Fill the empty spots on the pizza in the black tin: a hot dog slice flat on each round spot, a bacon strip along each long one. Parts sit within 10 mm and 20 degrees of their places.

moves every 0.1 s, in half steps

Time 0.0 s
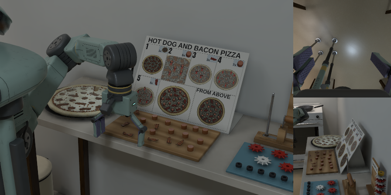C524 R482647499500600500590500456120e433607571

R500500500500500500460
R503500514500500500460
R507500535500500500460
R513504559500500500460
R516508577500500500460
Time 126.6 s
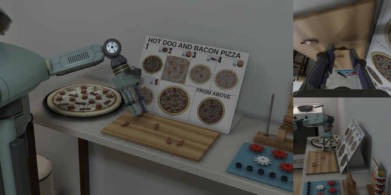C524 R495666590544581461566500575034e385640585

R497506499480484475500
R496508502480488475500
R498510501486494482500
R498508501
R500504500
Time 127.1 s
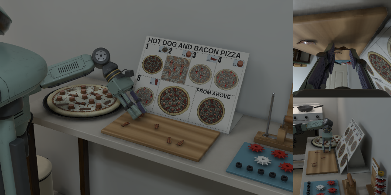C524 R494668590560567456559500581034e377652583

hold
hold
hold
R500500500500500500514
R500500500500500500509
hold
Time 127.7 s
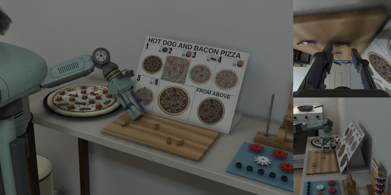C524 R494668590560567456559500581043e377652583

hold
hold
hold
R500488500504500503500
R501478497506498508500
R501478497510494515500
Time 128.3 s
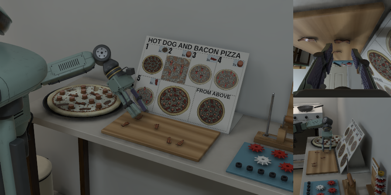C524 R494666590559569457559500581043e378649583

R503488496513490520500
R504496498515488524500
R504500498517484527484
R501500497518482529500
R501498497518480529500
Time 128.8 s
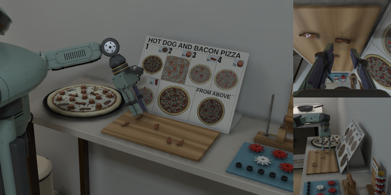C524 R495665589544587477547500588035e381632583

R502498499515478528500
R503498496512476527500
R501500497510474527500
R504500498507474526500e544470497
R502500499507472526500e548494504
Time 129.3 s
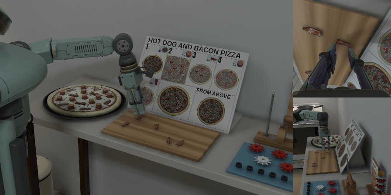C524 R495665589524597493526501597027e391618581

R504500498506472524500e548498504
R502500499505470522500e547494502
R503502501502468521500e548502504
R500502500501466520500
R500502500500466516500
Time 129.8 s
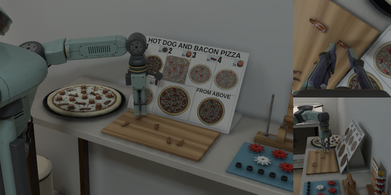C524 R496665589506600500497500600027e402617581

R500500500499464512500
R501502502498464510500
R499502503498464505500
R498502501499462503500
R496502500500460500500e497498499
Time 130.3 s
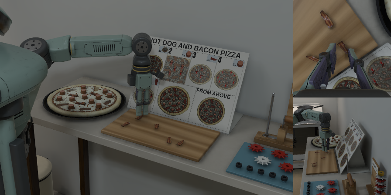C524 R496665589500600500464500593027e406613580

R498502501500462500500e498512505
R498502501500462500500e499518507
R498500501500462500500
R498500501500462500500
R497500504500462500500
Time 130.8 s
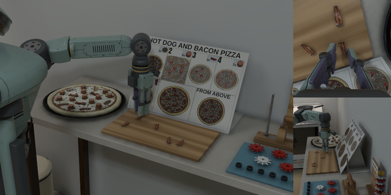C524 R495666589500600500434500575027e406615580

R499502503500462500500
R498500501500466500500
R500500500500478500500
hold
hold
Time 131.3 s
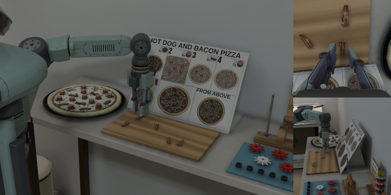C524 R495666589500600500420500560027e405613580

hold
R497514499500496500500
R496526497500490500500
R497524499500492500500
R500514500500496500483
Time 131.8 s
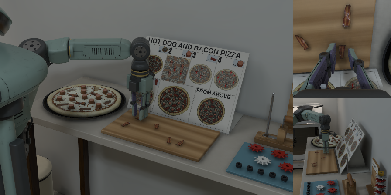C524 R494670589500600500417500556027e405614580

R500508500
hold
hold
hold
R498476501
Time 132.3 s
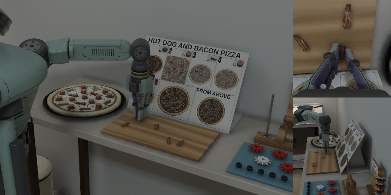C524 R494670589500600500417500556014e405615580

R492454506500502500496
R468450526500506500505e475490495
R443460546500508500500e456498499
R426480565500508500500
R421494569500508500500
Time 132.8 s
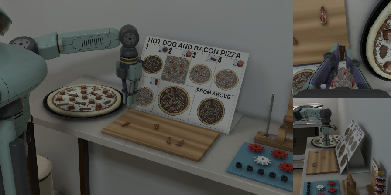C524 R482661600501600500420501560013e397613579

R417502574501508502500
R416504572501508502500
R411502568501510502500
R410498562500510500500
R414494560500508500500
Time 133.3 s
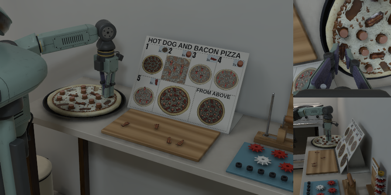C524 R460661617501600500426501567013e381616578

R416494563501508502500
R416498568501508502500
R415502570500508500500
R414504569500508500500
R411504566501508502500
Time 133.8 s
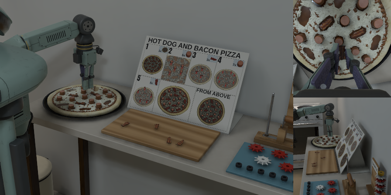C524 R437661635501600499431501572013e372619576

R414510564501508502500
R425520558501508502500
R442522549503508501500
R459516538
R477506521
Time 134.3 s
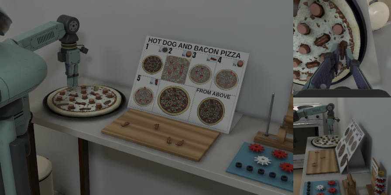C524 R421664648500600500435500576013e369622576

hold
hold
R502500499
R502504499
R503516501
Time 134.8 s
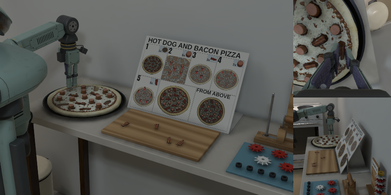C524 R421665648500600500435500576013e369623576

R504528503
R504528503
R503520501
R501508502
hold
hold
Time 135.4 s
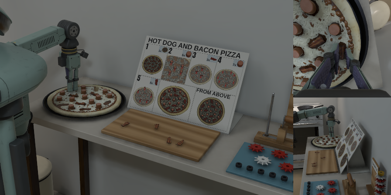C524 R422670649500600500435500576013e369625577

hold
hold
R500500500
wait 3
R500502500500500500514
R500502500500500500507
hold
hold
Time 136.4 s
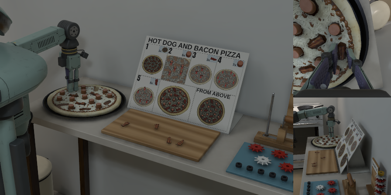C524 R422670648500600500435500576020e369625577

R502490499
R506468494
R519450481500498500506
R544454456500496500500
R567470435498496501500
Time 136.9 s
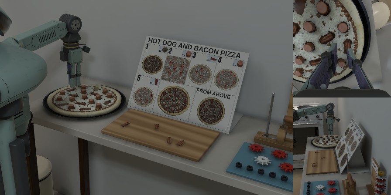C524 R426662644500600500434500575024e370621576

R578484425498494501500
R582494420499494498500
R584498419499494498500
R583500422499494498500
R583500422497494499500
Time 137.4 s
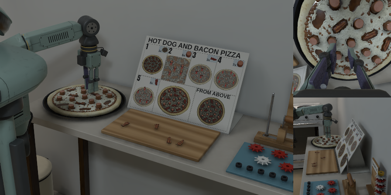C524 R447660624500600501430500571026e373617575

R584500419498492501500
R582498420500494500500
R585498421499494498500
R586496422499494498500
R589496421499494498500
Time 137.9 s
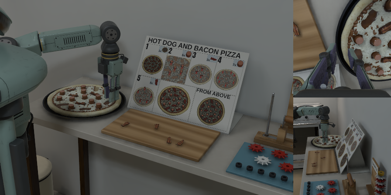C524 R467660605500600500426500567026e384612577

R586498422500494500500e565496511
R586502420497494499500e571518519
R587502417499494498500e576514514
R584504416500492500500e577500504
R583500417500494500500e577488495
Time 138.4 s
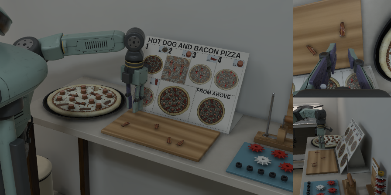C524 R491660582500600500422500562026e402613579

R582502415499494498500e579490492
R579500419499494498500e584512496
R579500419499494498500e588518494
R581502418500494500500e592510485
R579508419500494500500
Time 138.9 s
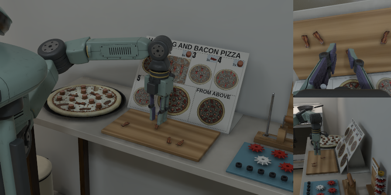C524 R510660562500600500419500559026e425613577

R578516422499494498500
R569522434499494498500
R556522447
R534518466502496499500
R515510485
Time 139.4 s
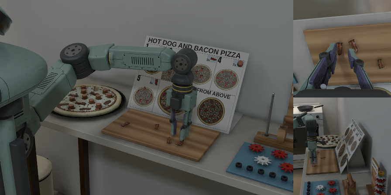C524 R528665544499600500416499554026e443614570

R503502496499500498500
hold
hold
R504516503500494500500
R506532503500488500500
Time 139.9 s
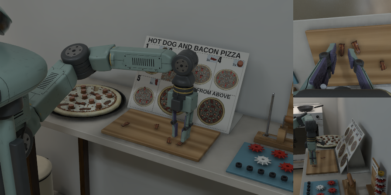C524 R529666544500600500415500553026e443615570

R504530503500490500500
R499518503500496500483
R496510502
hold
R501502502
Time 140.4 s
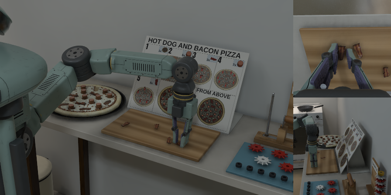C524 R529671544500600500413500549015e443617571

hold
R500500500
hold
hold
hold
R498476501
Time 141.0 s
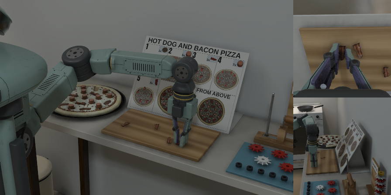C524 R529671544500600500413500549013e443617571

R491454505
R467450520500498500500
R441464538500496500500
R421480551500496500500
R412490556500496500500
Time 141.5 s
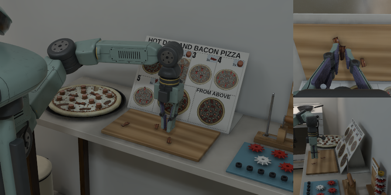C524 R516661553501600500412501547013e432612574

R409496560499496503500
R410498564499496503500
R413498567499496503500e410512519
R413500571
R419502573498496501500
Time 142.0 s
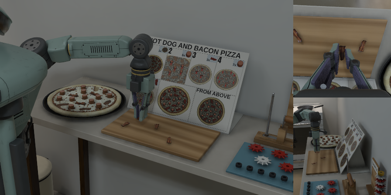C524 R493661570500600500410500544013e407613580

R421504572500496500500
R423504573501496502500
R425504576501496502500
R431502582
R436502589500496500500
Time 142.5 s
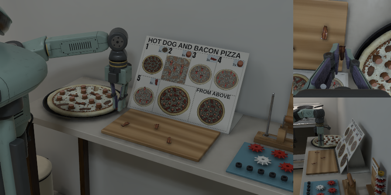C524 R474661590501600500409501541013e387617580

R448502589501496502500
R455504594501496502500
R462510598501496502500
R467516595502496499500
R478516578
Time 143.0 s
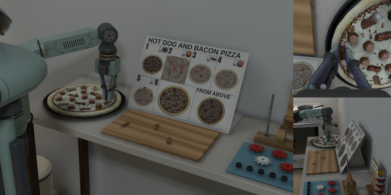C524 R463664615501600499407501538013e382621580

R488512554503498501500
R496506527
hold
hold
hold
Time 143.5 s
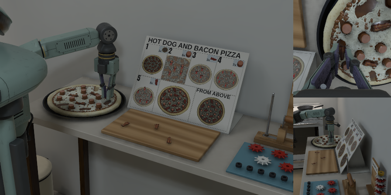C524 R462665620500600500407500537013e383622581

hold
R502514499
R502526499
R503528501
R502518499
R502508499
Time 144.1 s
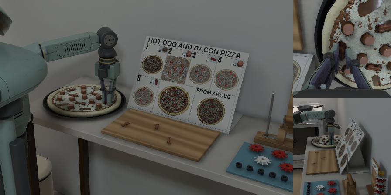C524 R463670620500600500407500537013e383624581

hold
R500500500
hold
R500500500500500500514
R500500500500500500507
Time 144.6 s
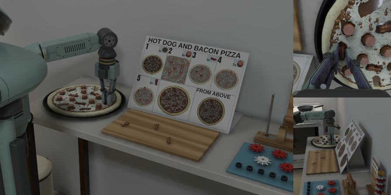C524 R463670620500600500407500537017e383624581

hold
R499500498
R499496498
R500478496e502498499
R504458486499498498506
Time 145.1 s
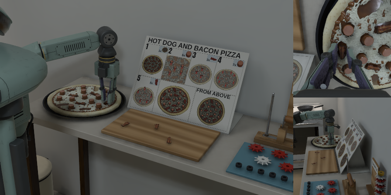C524 R462667619500600500407500537020e382624581

R514454458499494498500
R526464430500490500500
R541482415501490502500
R551496414498490501500
R564504416498490501500
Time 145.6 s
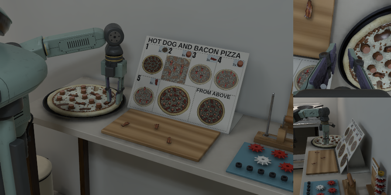C524 R472661600500600500404500529026e385618580

R572504423500488500500
R579502426499490498500
R579502431497490499500
R586500436499490498500
R591502440500490500500
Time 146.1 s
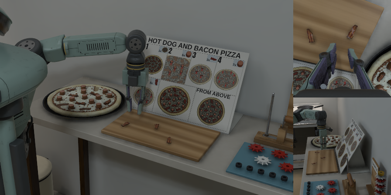C524 R493661582500600500402500520027e402614580

R585512448500490500500
R577520457499490498500
R562522467499492498500
R544518476500494500500
R522510486
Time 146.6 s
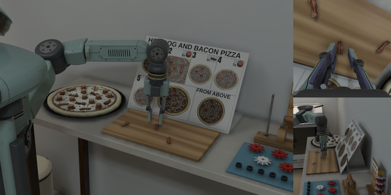C524 R510666572499600500401499513027e420614578

hold
R500500500
hold
R502502499
R502514499
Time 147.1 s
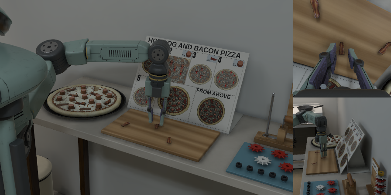C524 R510666572500600500401500513027e421614578

R503526496
R503524496
R502514499500500500483
R500506500
hold
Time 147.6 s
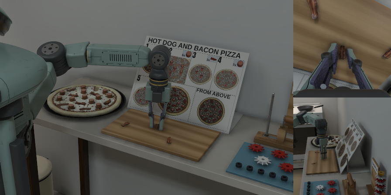C524 R510671571500600500401500513017e421616579

R500502500
hold
hold
R500500500500500500496
R500500500500500500505
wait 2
R496478502e496498500
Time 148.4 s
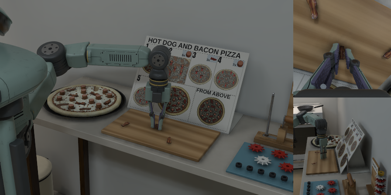C524 R510671571500600500401500513013e421616579

R489456506
R461450521500498500500
R432460539
R416478554500496500500
R417492560
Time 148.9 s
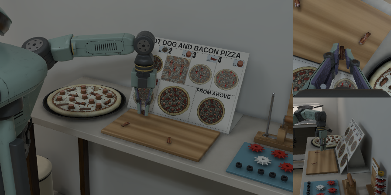C524 R496661580501600500401501510013e409613579

R419498564500496500500
R417498569
R416498572
R419500577499496503500
R425500581
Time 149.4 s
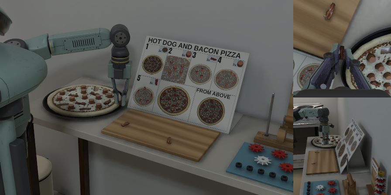C524 R475660599501600500400501508013e389615579

R433500583501496502500
R438500588
R440500591500496500500e481518503
R445502597500496500500
R454504601
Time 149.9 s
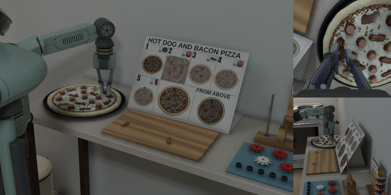C524 R459661623501600499400501505013e383619579

R459502601503498501500
R462504602503496501500
R466510598
R468518592503498501500
R476518574503498501500
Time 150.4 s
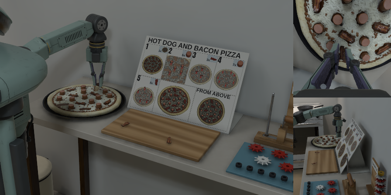C524 R449663648500600499400500502013e391622582

R484516554
R493508529
hold
hold
hold
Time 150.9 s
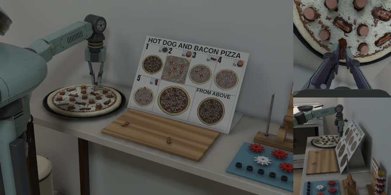C524 R448665654500600500400500502013e395624583

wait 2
R501516497
R499530498
R497530499
R497518499
hold
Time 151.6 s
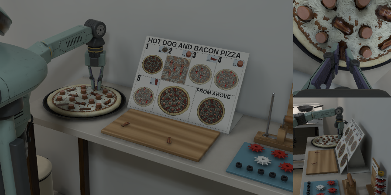C524 R448670653500600500400500502013e393626584

hold
hold
R502502499500498500515
R502502499500498500507
R500502500
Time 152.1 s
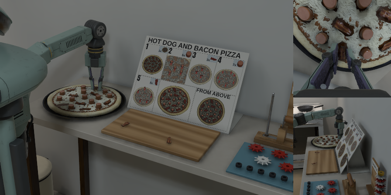C524 R448670653500600500400500501019e393626584

hold
R499488498
R503464494
R513452473500502500506
R526456438
